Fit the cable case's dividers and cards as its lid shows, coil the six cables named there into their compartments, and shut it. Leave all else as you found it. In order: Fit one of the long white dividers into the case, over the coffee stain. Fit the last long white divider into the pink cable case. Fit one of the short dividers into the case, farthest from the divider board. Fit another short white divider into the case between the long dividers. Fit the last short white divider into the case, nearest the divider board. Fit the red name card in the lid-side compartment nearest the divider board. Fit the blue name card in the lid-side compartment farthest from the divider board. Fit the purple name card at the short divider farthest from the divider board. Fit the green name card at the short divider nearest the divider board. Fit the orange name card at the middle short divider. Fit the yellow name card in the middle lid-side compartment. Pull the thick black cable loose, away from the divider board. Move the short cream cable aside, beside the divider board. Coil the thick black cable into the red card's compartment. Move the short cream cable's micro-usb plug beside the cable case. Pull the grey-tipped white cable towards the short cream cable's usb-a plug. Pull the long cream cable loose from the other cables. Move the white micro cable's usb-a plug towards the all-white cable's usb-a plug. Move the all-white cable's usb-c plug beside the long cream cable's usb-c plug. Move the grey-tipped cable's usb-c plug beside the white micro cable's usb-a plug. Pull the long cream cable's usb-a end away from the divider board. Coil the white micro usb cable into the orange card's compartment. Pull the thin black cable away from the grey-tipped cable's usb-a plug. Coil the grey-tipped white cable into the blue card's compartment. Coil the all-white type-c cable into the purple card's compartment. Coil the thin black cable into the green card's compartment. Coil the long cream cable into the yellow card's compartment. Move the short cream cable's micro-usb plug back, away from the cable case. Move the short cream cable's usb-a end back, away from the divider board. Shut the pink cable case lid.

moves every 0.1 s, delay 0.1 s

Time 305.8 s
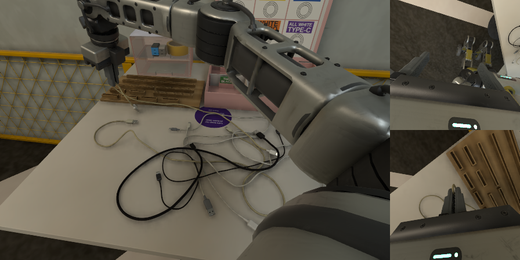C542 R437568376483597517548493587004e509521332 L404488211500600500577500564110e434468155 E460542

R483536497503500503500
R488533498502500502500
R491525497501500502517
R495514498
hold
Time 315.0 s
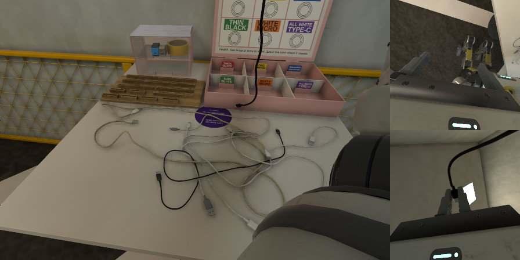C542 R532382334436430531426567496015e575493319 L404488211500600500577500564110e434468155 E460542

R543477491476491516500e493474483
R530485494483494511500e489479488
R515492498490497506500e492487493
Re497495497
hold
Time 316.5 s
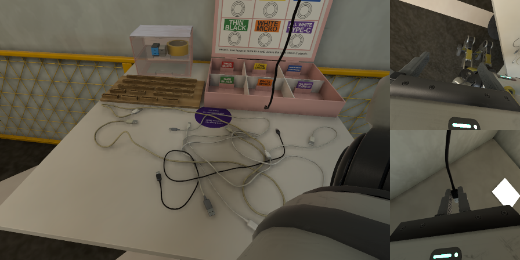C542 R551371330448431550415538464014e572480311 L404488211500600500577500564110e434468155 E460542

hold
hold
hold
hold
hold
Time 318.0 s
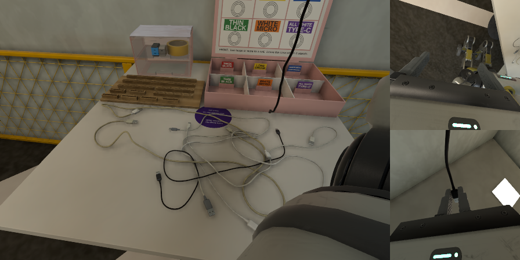C542 R551371330448431550415538464014e572480311 L404488211500600500577500564110e434468155 E460542

hold
hold
hold
hold
hold
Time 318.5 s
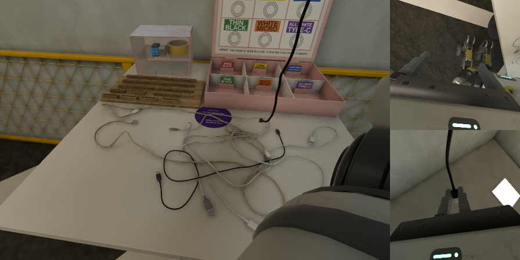C542 R551371330448431550415538464014e572480311 L404488211500600500577500564110e434468155 E460542

hold
hold
hold
hold
hold
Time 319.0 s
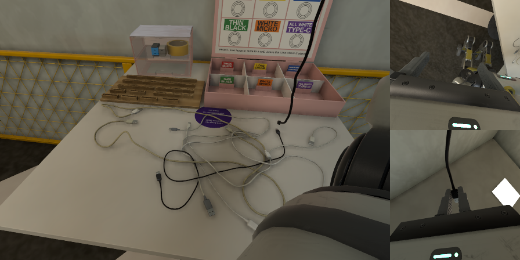C542 R551371330448431550415538464014e572480311 L404488211500600500577500564110e434468155 E460542

hold
hold
hold
hold
hold
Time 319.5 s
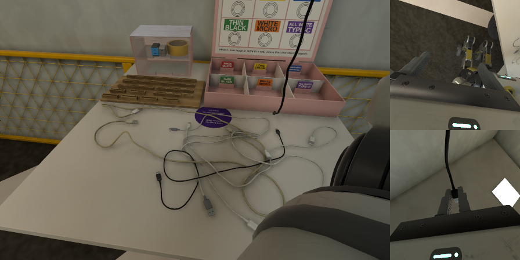C542 R551371330448431550415538464014e572480311 L404488211500600500577500564110e434468155 E460542

hold
hold
hold
hold
hold
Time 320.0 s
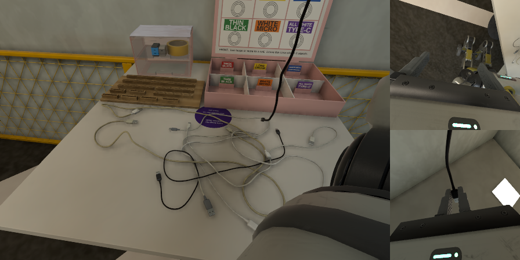C542 R551371330448431550415538464014e572480311 L404488211500600500577500564110e434468155 E460542

hold
hold
hold
hold
hold
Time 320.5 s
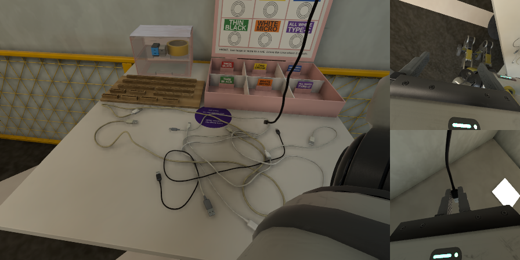C542 R551371330448431550415538464014e572480311 L404488211500600500577500564110e434468155 E460542

R514500493503507503500e502504502
R530501484506516507500e502508506
R547503476508525510500e501509508
R553507474508530510500e500509509
R540519487502529504500e506513508
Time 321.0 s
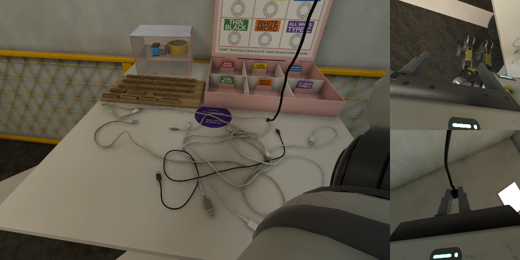C542 R562372324465424554407533485014e572483313 L404488211500600500577500564110e434468155 E460542

R519532505493524497500
R493542524483515489500
R473547537476507484500
R463550543474503481500
R462551543473502481500
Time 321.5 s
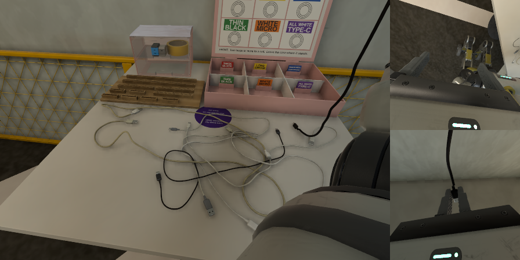C542 R568389329480437575411543513014e576490316 L404488211500600500577500564110e434468155 E460542

R461552538475501480500
R458552531478500479500e499506505
R454551523484499478500e501509505
R451550514489498477500e501511506
R448548504495496475500e500512507
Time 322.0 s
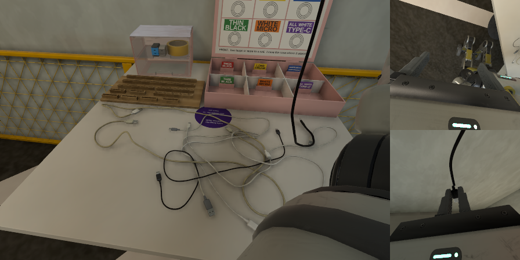C542 R546417347467482593433574491014e576494320 L404488211500600500577500564110e434468155 E460542

R446546497499493475500e499511507
R445545494501492475500e498510507
R446544493502492476500
R446544491502492476500
R446545490501491476500
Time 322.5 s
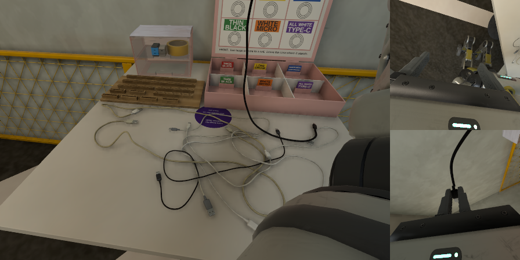C542 R518442346454502589474595484014e575500323 L404488211500600500577500564110e434468155 E460542

R446545488500491476500
R447545485499490477500
R448545482498489478500e478493506
R449545480497488479500
R450545477496487480500
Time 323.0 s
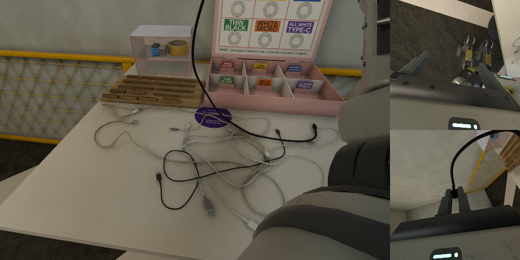C542 R490466339445524580519597483014e565498328 L404488211500600500577500564110e434468155 E460542

R450545476495487481500
R450545476495488481500
R451545476495488480500
R452545476494488481500e458495501
R452545476493488482500
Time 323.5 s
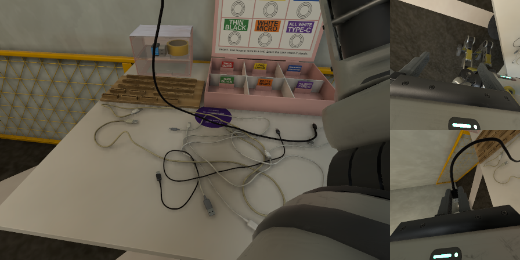C542 R463490327443551564556582484014e545495331 L404488211500600500577500564110e434468155 E460542

R453545476493490483500
R454546476492492485500
R455546476490495487500
R456547476489496487500
R456547476489498488500
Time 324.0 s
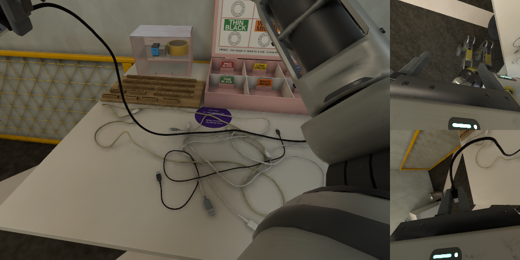C542 R438514314453576546579559485014e520497328 L404488211500600500577500564110e434468155 E460542

R456547475489499489500
R457547475489499489500
R458548477488499489500
R462551481488500489500
R467555486488502490500
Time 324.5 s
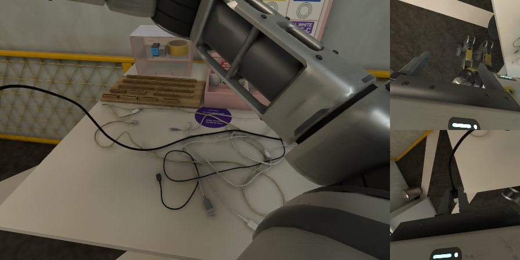C542 R415540301471592527591535477014e494506318 L404488211500600500577500564110e434468155 E460542

R476561494488504490500
R484564501489506490500
R492564507490507490500
R496559510491507491500
R499545509493506493500
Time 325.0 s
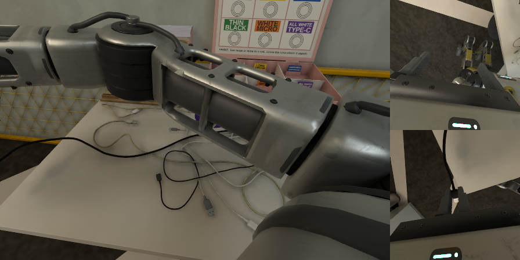C542 R404572298491599508593511465014e479524307 L404488211500600500577500564110e434468155 E460542

R499530506496504496500
R500515503498502498500
R500505501
hold
hold
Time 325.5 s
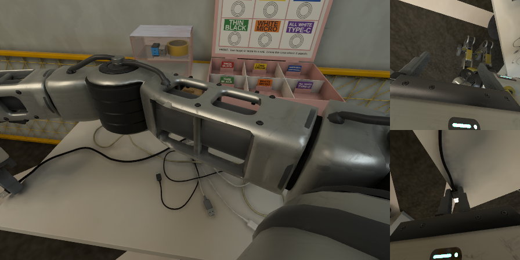C542 R403587301499600500591501458014e476531303 L404488211500600500577500564110e434468155 E460542

hold
R504500503500488500500
R508500504500475499500
R511500500500461499500
R511500493500450500500
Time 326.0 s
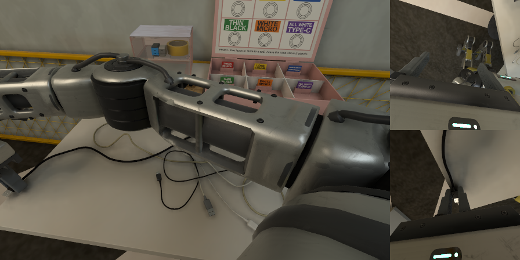C542 R405587302500600500597500475014e477531305 L404488211500600500577500564110e434468155 E460542

R513499490500445500500
R516500489500444500500
R518500491500444500500
R520500492500444500500
R522500494500444499500
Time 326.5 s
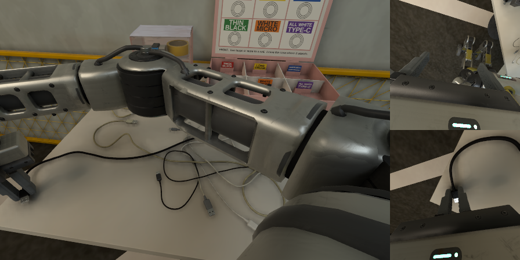C542 R413587297499600500575500566014e483531313 L404488211500600500577500564110e434468155 E460542

R524500495500444499500
R525500498500444500500
R525500500500444500500
R525500503500444499500
R524500505500444499500
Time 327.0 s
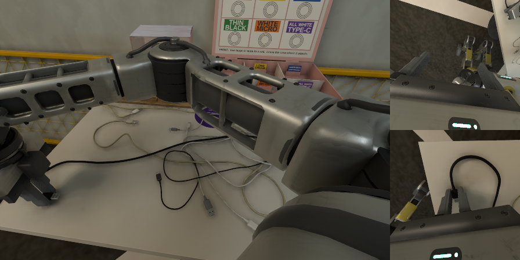C542 R425587295499600500482499598014e493531322 L404488211500600500577500564110e434468155 E460542

R523500508500444500500
R522500510500444500500
R520500513500444499500
R518500514500444499500
R515500516500444500500
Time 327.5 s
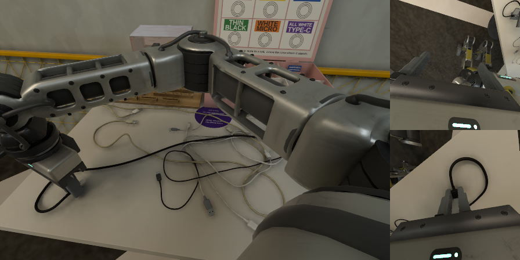C542 R437587300500600500407500536014e503531329 L404488211500600500577500564110e434468155 E460542

R513500516500443500500
R510501516500443499500
R508502515500444499500
R506503514500444500500
R504503513500444500500
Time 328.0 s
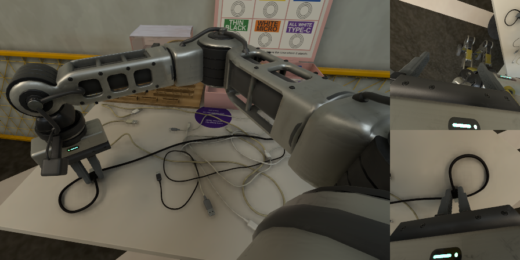C542 R444587308500600500421500439014e511531333 L404488211500600500577500564110e434468155 E460542

R502503510501444500500
R501503509501446500500
R500504507500456500500
R500504505500469500500
R499504502500484500500
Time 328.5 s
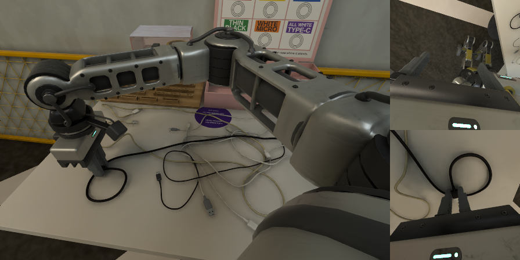C542 R445588313500600500504500400014e514531334 L404488211500600500577500564110e434468155 E460542

R499504501500494500500
hold
hold
R499504501500500500510
R499504501500500500509
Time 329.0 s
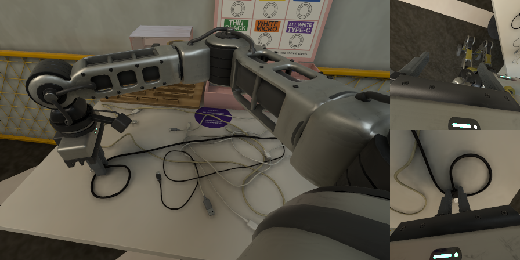C542 R445588314500600500519500402014e514531335 L404488211500600500577500564110e434468155 E460542

hold
hold
R500503500
R500497500
R499491500500505500500
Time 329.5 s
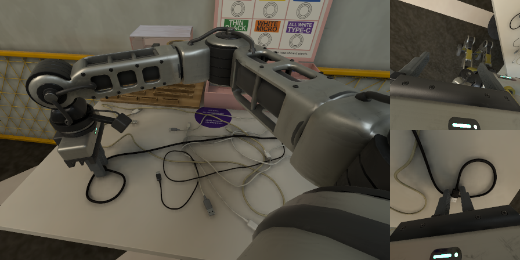C542 R445588314500600500520501402023e514531335 L404488211500600500577500564110e434468156 E460542

R499485500500524500500
R500485500500545500540
R499490500499556500540
R499497500499558500540
R499500500500558500514e498495499
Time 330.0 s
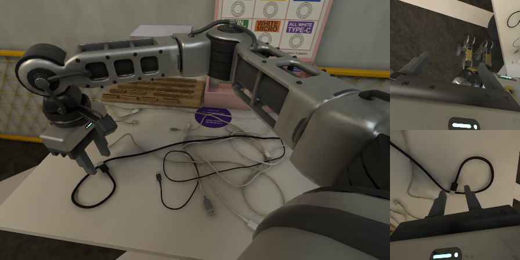C542 R445582314500600500466500406056e514528334 L404488211500600500577500564110e434468155 E460542

R499500500500558500500
R498499500500558500500
R498500500500558500500
R498500500500558500500
R499500501500558500500
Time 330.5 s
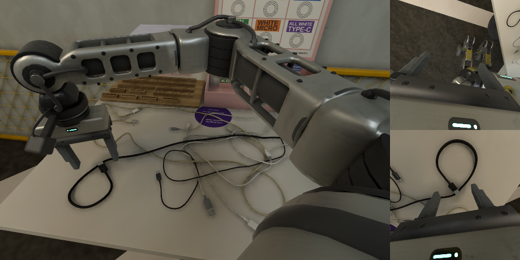C542 R444581314500600500401500484070e513527334 L404488211500600500577500564110e434468156 E460542

R499500501500558500500
R499500500500559500500
R499500500500559501500
R499500500500558501500
R498500501500558500500
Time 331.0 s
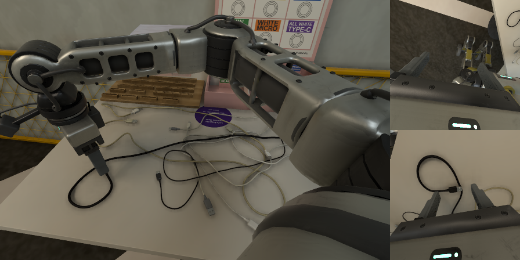C542 R443581314500600500438500579070e513527334 L404488211500600500577500564110e434468156 E460542

R498500500500558500500
R499500500500558500500
R499500500500558500500
R498499500500558500500e498496499
R498499500500558500500
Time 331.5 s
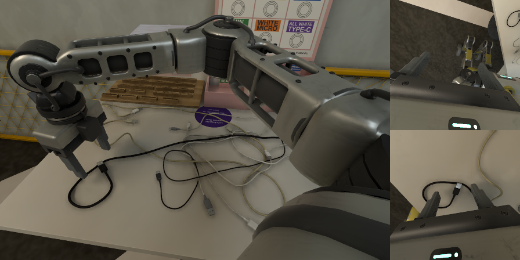C542 R443581314500600500538500592070e512527334 L404488211500600500577500564110e434468156 E460542

R499500501500558500500
R499500501500558500500
R498500500500558500500
R498499500500558500500
R499500501500558500500
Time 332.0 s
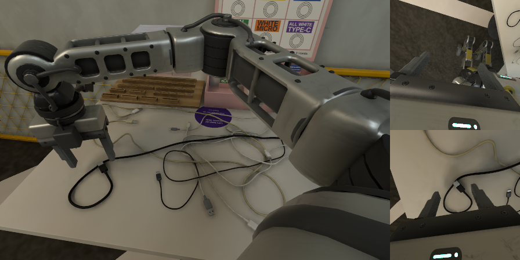C542 R442581314500600500599500512070e511526333 L404488211500600500577500564110e434468155 E460542

R499500501500558500500
R499500500500558500500
R499499500500554500500e501496500
R499500500500535500500
R499500500500514500500
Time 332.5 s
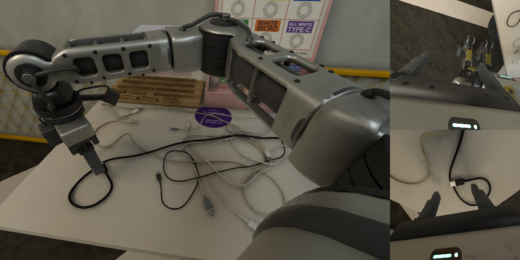C542 R441581315500600500560500420070e511525333 L404488211500600500577500564110e434468155 E460542

hold
hold
R502500500500486500460
R503500499500471500460
R504501499500459500460
